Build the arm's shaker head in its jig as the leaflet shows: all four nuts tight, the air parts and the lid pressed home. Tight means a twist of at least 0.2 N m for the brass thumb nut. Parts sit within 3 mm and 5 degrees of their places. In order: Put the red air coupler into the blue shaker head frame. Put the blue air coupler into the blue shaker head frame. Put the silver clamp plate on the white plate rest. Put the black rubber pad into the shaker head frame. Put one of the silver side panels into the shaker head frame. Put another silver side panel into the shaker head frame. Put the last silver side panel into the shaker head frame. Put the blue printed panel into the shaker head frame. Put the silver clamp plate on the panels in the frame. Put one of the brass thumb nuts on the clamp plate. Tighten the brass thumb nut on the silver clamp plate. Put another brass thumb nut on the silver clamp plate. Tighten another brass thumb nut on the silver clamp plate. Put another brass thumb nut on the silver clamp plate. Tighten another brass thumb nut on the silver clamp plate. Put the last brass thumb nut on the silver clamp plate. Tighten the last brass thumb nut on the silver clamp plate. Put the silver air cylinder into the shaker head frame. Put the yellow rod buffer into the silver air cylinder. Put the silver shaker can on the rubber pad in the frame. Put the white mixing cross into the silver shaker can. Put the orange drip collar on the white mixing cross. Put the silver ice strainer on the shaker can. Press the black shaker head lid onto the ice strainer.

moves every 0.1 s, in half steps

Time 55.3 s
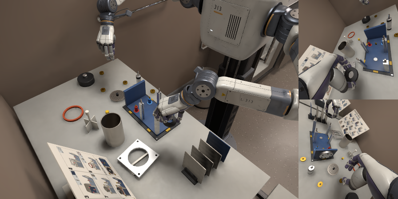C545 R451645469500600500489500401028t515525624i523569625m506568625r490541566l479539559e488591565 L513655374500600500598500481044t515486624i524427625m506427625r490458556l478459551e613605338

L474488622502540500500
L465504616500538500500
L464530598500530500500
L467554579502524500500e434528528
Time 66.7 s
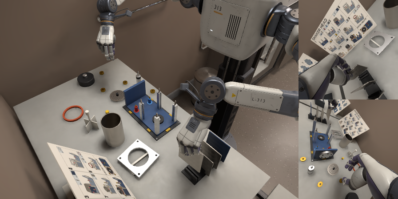C545 R451645469500600500489500401028t515525624i523569625m506568625r490541566l479539559e488591565 L529657343520598494577488562000t516460624i520446623m505448620r490460566l479461559e619603338

L430436553502502500500
L418438567504504499500
L412444578504504499500
L416448590504504499500e396478530
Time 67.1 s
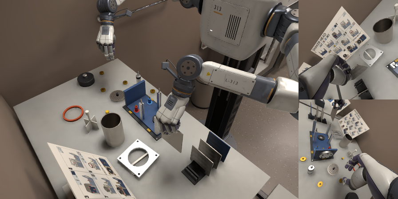C545 R451645469500600500489500401028t515525624i523569625m506568625r490541566l479539559e488592565 L511644358520598496579486560000t516460624i520446623m505448620r490460566l479461559e600599340

L425448596e403474535
L439448604504504501500e407470540
L448450608e414472543
L459462606504504499500e423480546
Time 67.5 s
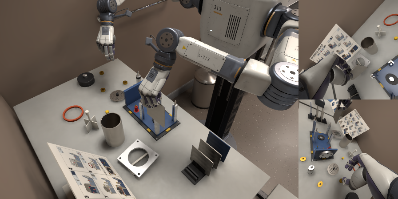C545 R451645469500600500489500401028t515525624i523569625m506568625r490541566l479539559e488592565 L499633379520598498580485558000t516460624i520446623m505448620r490460566l479461559e581594348

L466476599e434484544
L474492586504502499500
L481500566
L487512545502502502500
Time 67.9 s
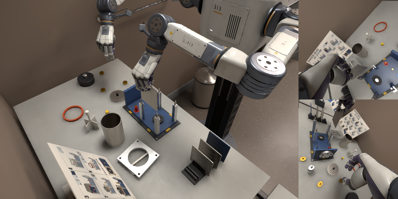C545 R451645469500600500489500401028t515525624i523569625m506568625r490541566l479539559e488591565 L495632394521598500581483557000t516460624i520446623m505448620r490460566l479461559e570592357

L495518527
L498518513
L499512504
L500506500
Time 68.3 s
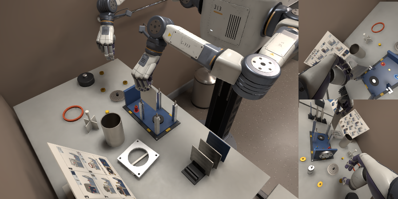C545 R451645469500600500489500401028t515525624i523569625m506568625r490541566l479539559e488591565 L494635398520598500581484556000t516460624i520446623m505448620r490460566l479461559e568594358

L500504500
hold
hold
hold
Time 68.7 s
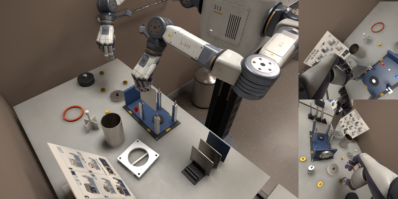C545 R451645469500600500489500401028t515525624i523569625m506568625r490541566l479539559e488591565 L494636398520598500581484556000t516460624i520446623m505448620r490460566l479461559e568594358

hold
hold
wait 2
L502506498500502498500
L501512496502502498500
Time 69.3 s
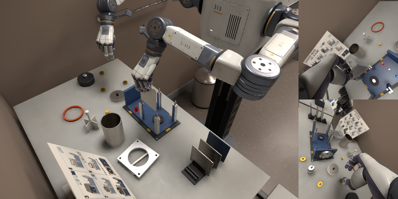C545 R451645469500600500489500401028t515525624i523569625m506568625r490541566l479539559e488591565 L494636398520598500581483556000t516460624i520446623m505448620r490460566l479461559e568594358

L499520496
L500524498
L500526500
L500524500
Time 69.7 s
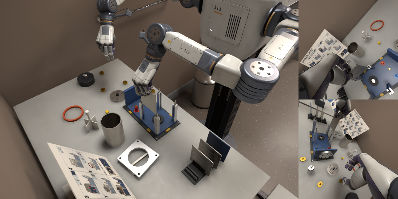C545 R451645469500600500489500401028t515525624i523569625m506568625r490541566l479539559e488591565 L494641397521598500581482555000t516460624i520446623m505448620r490460566l479461559e568597358

L500516502
hold
hold
hold
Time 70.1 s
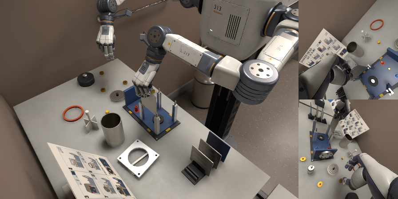C545 R451645469500600500489500401028t515525624i523569625m506568625r490541566l479539559e488591565 L494643398521598500581482555000t516460624i520446623m505448620r490460566l479461559e568598358

hold
L500500500
L500504500
L500510500
L500512500
hold
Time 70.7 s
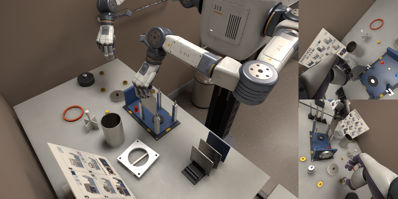C545 R451645469500600500489500401028t515525624i523569625m506568625r490541566l479539559e488591565 L494644398521598500581482555000t516460624i520446623m505448620r490460566l479461559e568599358

hold
L500500500
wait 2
L500520500
L500540500
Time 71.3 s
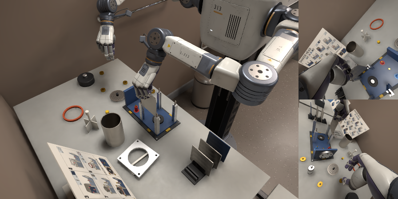C545 R451645469500600500489500401028t515525624i523569625m506568625r490541566l479539559e488591565 L494646398521598500581483555000t516460624i520446623m505448620r490460566l479461559e569600358

L500558500e504522499
L500566498
L500572500
L500570500
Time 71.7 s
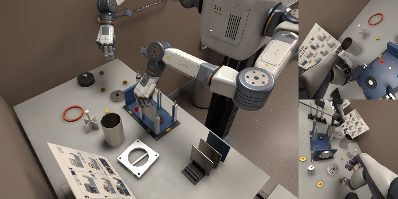C545 R451645469500600500489500401028t515525624i523569625m506568625r490541566l479539559e488591565 L494659397521598500581482555000t516460624i520446623m505448620r490460566l479461559e569606358

L500560500
L500548500
L500534500
L500524500
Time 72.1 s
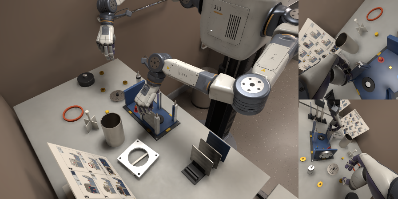C545 R451645469500600500489500401028t515525624i523569625m506568625r490541566l479539559e488591565 L494668398521598500581482555000t516460624i520446623m505448620r490460566l479461559e570612359

L500512500
hold
hold
Lt501493498i500504498m500503499
L500498500t500498500i500501500m500501500
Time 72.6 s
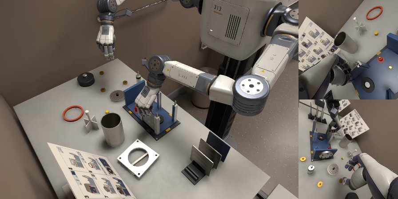C545 R451645469500600500489500401028t515525624i523569625m506568625r490541566l479539559e488591565 L494671398521598500581482555000t516461624i520446623m505448620r490460566l479461559e570613359

L500484500t500501500i500499500m500499500
L500470500t500503500i500497500m500497500
L500462500t500504499i500496500m500496500
L500464500e497476496
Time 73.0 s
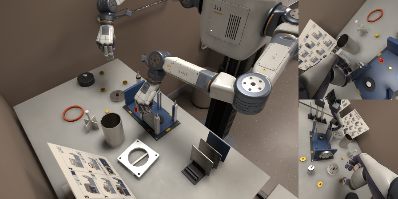C545 R451645469500600500489500401028t515525624i523569625m506568625r490541566l479539559e488591565 L494665398521598500581483555006t516464624i520443623m505444621r490460566l479461559e570611359

L500478500t500506500i501497501m501497502
Li502497501m501496503
Li503497501m501495503
Lt499502500i502497501m501495502
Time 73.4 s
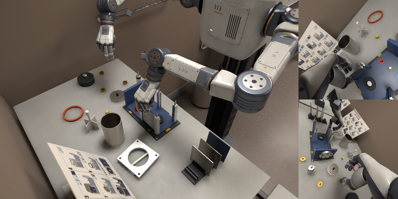C545 R451645469500600500489500401028t515525624i523569625m506568625r490541566l479539559e488591565 L494663398521598500581483555014t516469624i522439624m505440623r490460566l479461559e570608359

Lm501497502
L502494500
L504480497m500499501
L510464488498500500500i501499500
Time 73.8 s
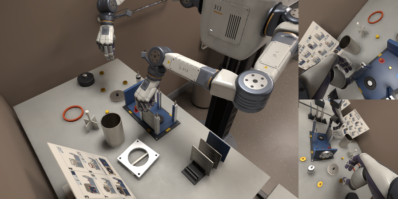C545 R451645469500600500489500401028t515525624i523569625m506568625r490541566l479539559e488591565 L494662397521598500581483555018t515470624i523438625m506437625r490460566l479461559e570608358

L523454478
L538450461498498500500
L553452444498498500500
L567464428498496500500e574476449
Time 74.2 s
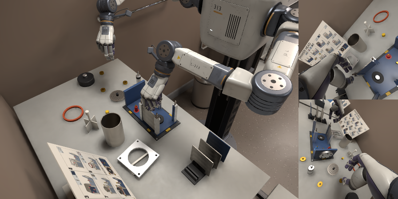C545 R451645469500600500489500401028t515525624i523569625m506568625r490541566l479539559e488591565 L503651389520598499581484556018t515470624i524437625m506437625r490460566l479461559e577603352

L579480415496496501500e592480446
L587496406496496499500e607488447
L593510403496496499500
L593518401496496499500
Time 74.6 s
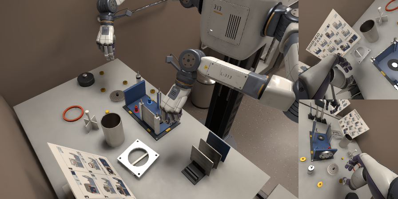C545 R451645469500600500489500401028t515525624i523569625m506568625r490541566l479539559e488591565 L520651369520598497579486559018t515470624i524437625m506437625r490460566l479461559e598601341

L593522403496496499500
L586524410496496499500e617500482
L576530420496496501500e606498490
L560536437
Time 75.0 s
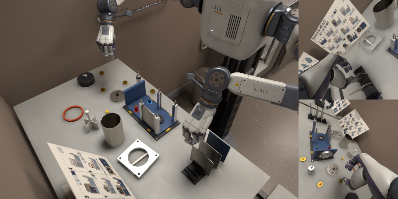C545 R451645468500600500489500401028t515525624i523569625m506568625r490541566l479539559e488591565 L535655354520598495578488561018t515470624i524437625m506437625r490460566l479461559e621601337

L544540452498498498500
L527536469
L511532484
L503524495
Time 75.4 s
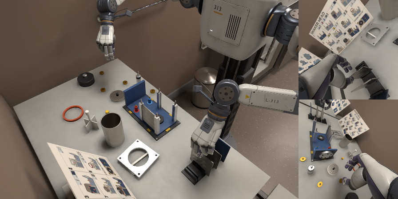C545 R451645469500600500489500401028t515525624i523569625m506568625r490541566l479539559e488591565 L542663346521598494577488562018t515470624i524437625m506437625r490460566l479461559e630604338

L500514500
hold
hold
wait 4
L500512500
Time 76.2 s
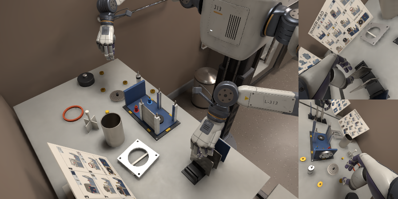C545 R451645469500600500489500401028t515525624i523569625m506568625r490541566l479539559e488591565 L542664346521598494577488562018t515470624i524437625m506437625r490460566l479461559e630604338

L500524498500498502500
L500534498
L500534500
L500530500
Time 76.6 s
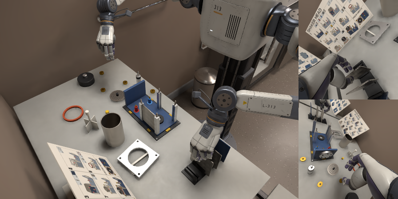C545 R451645469500600500489500401028t515525624i523569625m506568625r490541566l479539559e488591565 L542670346520598494577488563018t515470624i524437625m506437625r490460566l479461559e630607338

L500524500
L500514500
hold
L500500500
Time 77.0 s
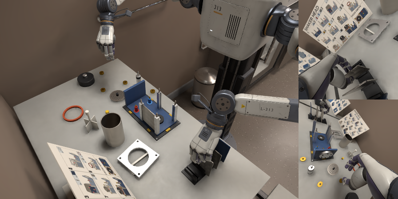C545 R451645469500600500489500401028t515525624i523569625m506568625r490541566l479539559e488591565 L542673346520598494577488563018t515470624i524437625m506437625r490460566l479461559e629609338

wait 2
Lt500494500i498505499m499506498
hold
Lt501494500i498505499m499506498
Lt501492499i499505498m499505497
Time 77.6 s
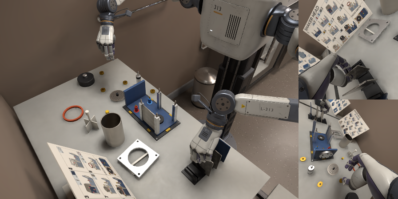C545 R451645469500600500489500401028t515525624i523569625m506568625r490541566l479539559e488591565 L542673346520598494577488563008t515464624i522441624m505443623r490460566l479461559e630609338

Lt501492498i499505498m499505497
Lt502491498i499505498m500505497
Lt501491497m500505497
Lt501490497m500505497
Lt501489497i500503500
Lm500505497
hold
Lt501490496i500506498
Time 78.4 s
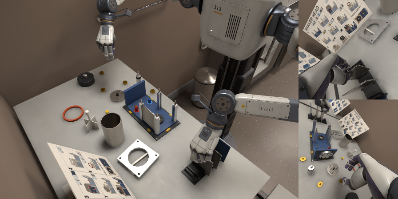C545 R451645469500600500489500401028t515525624i523569625m506568625r490541566l479539559e488591565 L542673346520598494577488563000t516459624i521445624m504445621r490460566l479461559e630609338

hold
L500490500
L500472500
L500454500
L500448500e503472495
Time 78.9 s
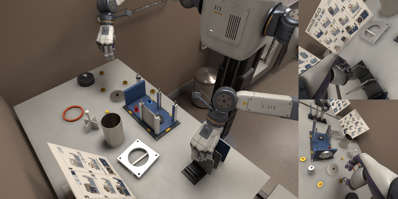C545 R451645469500600500489500401028t515525624i523569625m506568625r490541566l479539559e488591565 L542669346520598494577488563000t516459624i522446624m504446621r490460566l479461559e630607338

L500460500
L500480500
hold
hold
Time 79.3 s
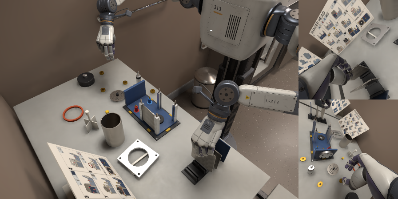C545 R451645469500600500489500401028t515525624i523569625m506568625r490541566l479539559e488592565 L542663346520598494577488563000t516459624i522445624m504446621r490460566l479461559e630604338

hold
L498486502500502500500
L495470507500504500500
L489450516500510500500
